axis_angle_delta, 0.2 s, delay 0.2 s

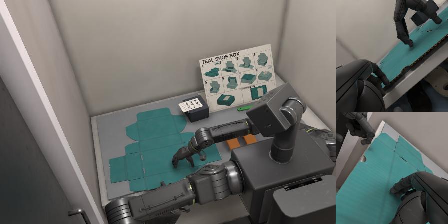R 411 229 32, 0 0 -100, 31 95 0, 69, tips 12 -1 105, 17 80 106, 4 80 106, -10 80 103, -23 81 90. L 306 354 5, 47 0 -88, -88 0 -47, 26, tips 14 -13 91, 13 -66 91, 5 -37 63, -8 -34 55, -18 -33 50. Base. Camera -482 440 1203, 73 -13 -67, -26 -96 -9

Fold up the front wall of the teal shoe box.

right position: 4.2 0.7 0.8; rotation: -0.02 0.81 -0.59 0.2; gripper: 8.1; thumb: 0.0 -0.9 -0.2; index: 0.0 0.9 -0.2; middle: 0.0 1.0 -0.1; ring: 0.0 0.9 -0.1; little: 0.0 0.7 -0.3
left position: 0.0 0.0 0.0; gripper: 2.5; thumb: 0.0 0.0 0.0; index: 0.0 0.0 0.0; middle: 0.0 0.0 0.0; ring: 0.0 0.1 0.0; little: 0.0 0.0 0.1
base: 0.0 0.0 0.0
